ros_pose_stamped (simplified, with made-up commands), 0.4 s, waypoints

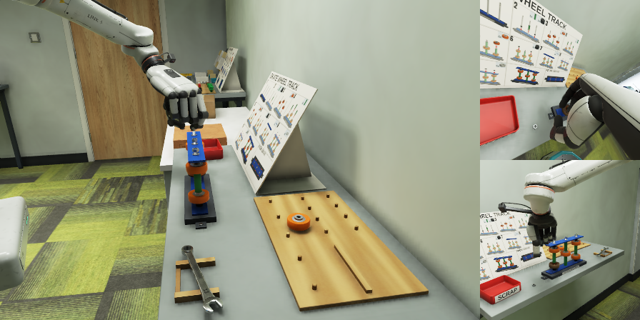R 623 140 928, 2 -5 -100, 47 -88 5, 10, tips 25 44 155, 25 89 157, 9 61 105, -14 57 93, -30 55 85. Base. Camera 313 -785 1192, 43 83 -35, 88 -47 -2
pose: {position: {x: 0.6228, y: 0.1397, z: 0.9277}, orientation: {x: 0.970, y: 0.243, z: 0.004, w: 0.027}}
gripper: {position: 0.0098}
thumb: {thumb_x: 0.0245, thumb_y: 0.0442, thumb_z: 0.1545}
index: {index_x: 0.0248, index_y: 0.0891, index_z: 0.1569}
middle: {middle_x: 0.0091, middle_y: 0.0615, middle_z: 0.1049}
ring: {ring_x: -0.0140, ring_y: 0.0572, ring_z: 0.0935}
little: {little_x: -0.0304, little_y: 0.0554, little_z: 0.0847}
base: {forward: 0.0000, left: 0.0000, turn_left: 0.000}

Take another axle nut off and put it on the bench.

pose: {position: {x: 0.5807, y: -0.0009, z: 0.9815}, orientation: {x: 0.994, y: 0.104, z: -0.006, w: 0.027}}
gripper: {position: 0.0097}
thumb: {thumb_x: 0.0246, thumb_y: 0.0442, thumb_z: 0.1545}
index: {index_x: 0.0248, index_y: 0.0887, index_z: 0.1567}
middle: {middle_x: 0.0083, middle_y: 0.0619, middle_z: 0.1049}
ring: {ring_x: -0.0141, ring_y: 0.0571, ring_z: 0.0936}
little: {little_x: -0.0300, little_y: 0.0554, little_z: 0.0848}
base: {forward: -0.0001, left: -0.0001, turn_left: 0.000}
